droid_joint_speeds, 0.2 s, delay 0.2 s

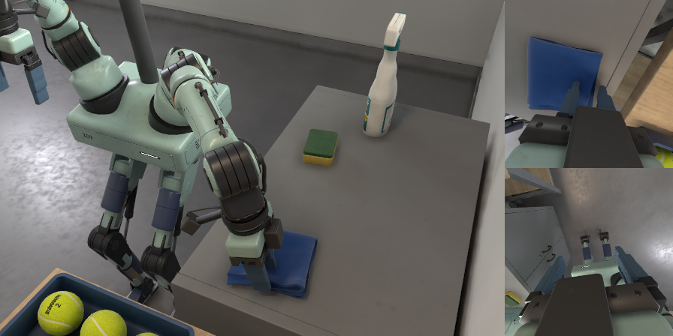R joints -46 19 0 81 -20 89 46, 296 23 1095, 0 0 -100, 0 -100 0, 94. L joints 18 45 -45 33 11 85 57, 385 583 937, -10 19 -98, 98 21 -6, 35. Torso joints 280. Camera 872 791 1581, -71 -33 -63, -43 91 0

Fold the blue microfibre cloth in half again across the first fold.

[0.00, 0.00, 0.00, 0.00, 0.00, 0.00, 0.00, 0.00, -0.03, -0.01, 0.00, 0.09, -0.01, -0.07, 0.00, 0.62, 0.000]
